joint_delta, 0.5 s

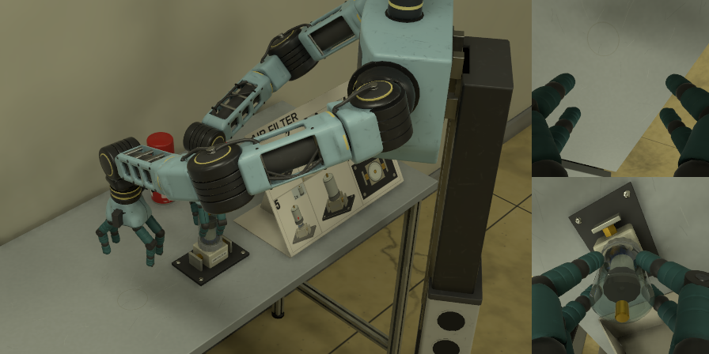R joints 51 11 -85 74 54 -78 126, 434 -3 927, 0 0 -100, 49 -87 0, 27, tips 19 -22 129, 19 22 130, -19 29 131, -19 -26 131. L joints 75 32 -99 72 -97 70 -149, 542 188 1000, -1 0 -100, -98 20 1, 81, tips 19 49 131, 19 -49 131, -19 -49 131, -19 49 131. Torso joints 911. Base. Camera 48 1472 2161, 14 -80 -59, -98 -18 1

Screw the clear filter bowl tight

R563536545666551367531584t500459501i500543501m500534501r500463500 L499498501494502500496499t499500500i500500500m500500500r500501500 B500500500
